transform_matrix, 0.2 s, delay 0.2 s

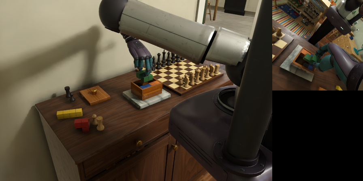R 528 33 129, 0 -1 -100, -99 -14 0, 19, tips 15 29 124, 24 63 125, 6 63 126, -10 43 56, -22 41 51. Base. Camera -211 449 537, 77 -39 -51, -46 -89 -1
matrix: 0.141 -0.990 -0.004 0.528 -0.990 -0.141 -0.005 0.033 0.004 0.005 -1.000 0.129; gripper: 0.019; thumb: 0.015 0.029 0.124; index: 0.024 0.063 0.125; middle: 0.006 0.063 0.126; ring: -0.010 0.043 0.056; little: -0.022 0.041 0.051
base: 0.000 0.000 0.000

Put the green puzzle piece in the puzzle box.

matrix: 0.157 -0.987 -0.010 0.527 -0.987 -0.157 -0.012 0.034 0.010 0.011 -1.000 0.121; gripper: 0.004; thumb: 0.016 0.043 0.120; index: 0.023 0.057 0.124; middle: 0.006 0.055 0.123; little: -0.021 0.041 0.051
